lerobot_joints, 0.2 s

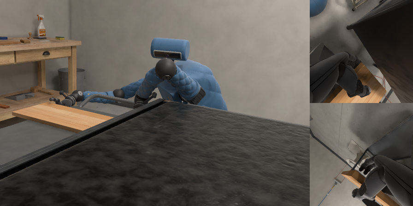R joints 86 12 -43 58 -98 32 -42, 909 -25 725, 60 69 40, 29 28 -92, 57, tips 17 10 124, 27 83 125, 6 84 125, -16 84 121. L joints -22 144 40 141 -104 101 135, 526 371 729, 61 79 -6, 31 -17 93, 57, tips 17 -10 124, 27 -83 125, 6 -84 125, -16 -84 121. Torso joints 20. Camera 896 1792 1249, -30 -92 -26, -96 29 6
{"right_j1.pos": 86.0, "right_j2.pos": 11.7, "right_j3.pos": -43.0, "right_j4.pos": 57.5, "right_j5.pos": -97.8, "right_j6.pos": 31.7, "right_j7.pos": -41.9, "right_grip.pos": 59, "right_thumb_x.pos": 17.1, "right_thumb_y.pos": 10.3, "right_thumb_z.pos": 123.7, "right_index_x.pos": 26.9, "right_index_y.pos": 83.3, "right_index_z.pos": 124.6, "right_middle_x.pos": 5.6, "right_middle_y.pos": 83.7, "right_middle_z.pos": 124.7, "right_ring_x.pos": -15.9, "right_ring_y.pos": 84.0, "right_ring_z.pos": 121.2, "left_j1.pos": -22.1, "left_j2.pos": 144.0, "left_j3.pos": 40.2, "left_j4.pos": 140.6, "left_j5.pos": -103.7, "left_j6.pos": 101.2, "left_j7.pos": 134.6, "left_grip.pos": 59, "left_thumb_x.pos": 17.0, "left_thumb_y.pos": -10.4, "left_thumb_z.pos": 123.7, "left_index_x.pos": 26.9, "left_index_y.pos": -83.3, "left_index_z.pos": 124.6, "left_middle_x.pos": 5.6, "left_middle_y.pos": -83.8, "left_middle_z.pos": 124.7, "left_ring_x.pos": -15.9, "left_ring_y.pos": -84.2, "left_ring_z.pos": 121.1, "t1.pos": 20.3}

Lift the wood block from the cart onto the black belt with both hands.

{"right_j1.pos": 86.1, "right_j2.pos": 8.9, "right_j3.pos": -40.9, "right_j4.pos": 53.1, "right_j5.pos": -93.8, "right_j6.pos": 30.7, "right_j7.pos": -48.8, "right_grip.pos": 59, "right_thumb_x.pos": 17.1, "right_thumb_y.pos": 10.2, "right_thumb_z.pos": 123.7, "right_index_x.pos": 26.9, "right_index_y.pos": 83.1, "right_index_z.pos": 124.6, "right_middle_x.pos": 5.6, "right_middle_y.pos": 83.6, "right_middle_z.pos": 124.6, "right_ring_x.pos": -16.3, "right_ring_y.pos": 83.8, "right_ring_z.pos": 121.2, "left_j1.pos": -24.4, "left_j2.pos": 143.8, "left_j3.pos": 40.1, "left_j4.pos": 140.7, "left_j5.pos": -107.3, "left_j6.pos": 103.9, "left_j7.pos": 136.1, "left_grip.pos": 59, "left_thumb_x.pos": 17.1, "left_thumb_y.pos": -10.2, "left_thumb_z.pos": 123.7, "left_index_x.pos": 26.9, "left_index_y.pos": -83.1, "left_index_z.pos": 124.6, "left_middle_x.pos": 5.6, "left_middle_y.pos": -83.6, "left_middle_z.pos": 124.6, "left_ring_x.pos": -16.3, "left_ring_y.pos": -84.0, "left_ring_z.pos": 121.1, "t1.pos": 20.9}
